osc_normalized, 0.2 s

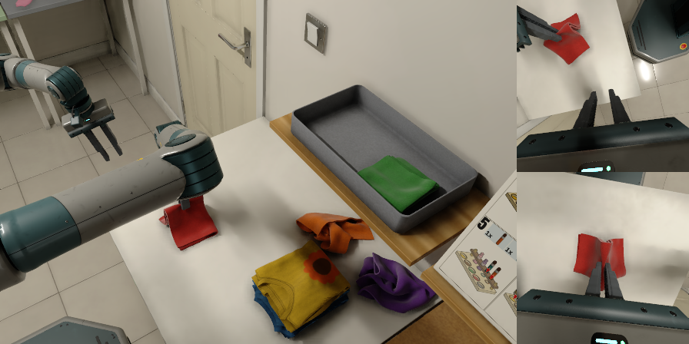R 575 29 94, 0 0 -100, 0 100 0, 8. L 458 243 182, 21 -11 -97, -96 18 -22, 29. Base. Camera 298 -794 1115, 37 58 -73, 84 -54 0

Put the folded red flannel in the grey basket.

[0.000, -0.006, 0.148, 0.000, 0.000, 0.000, 0.93, 0.000, 0.000, 0.000, 0.000, 0.000, 0.000, 0.54, 0.000, 0.000, 0.000]
